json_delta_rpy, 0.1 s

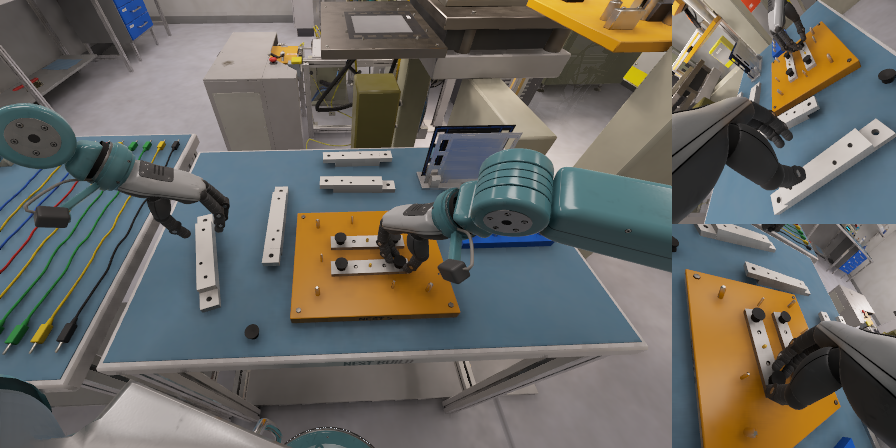R 440 0 47, -5 -8 -100, 50 86 -9, 18, tips 15 28 124, 23 61 125, 6 62 125. L 378 337 78, 2 -1 -100, -62 78 -2, 39, tips 15 -20 125, 24 -74 125, 6 -74 126. Base. Head 18 50. Camera 162 24 445, 61 20 -76, 31 -95 0

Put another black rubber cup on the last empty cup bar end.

{"right": {"position": {"x": 0.1, "y": 0.5, "z": 2.0}, "grip": 0.26, "thumb": {"thumb_x": 0.0, "thumb_y": -1.9, "thumb_z": 0.0}, "index": {"index_x": 0.0, "index_y": 2.3, "index_z": 0.0}, "middle": {"middle_x": 0.0, "middle_y": 2.8, "middle_z": 0.0}}, "left": {"position": {"x": -4.1, "y": 1.1, "z": -8.0}, "rotation": {"roll": 0.1, "pitch": 0.0, "yaw": -0.1}, "grip": 0.41}}
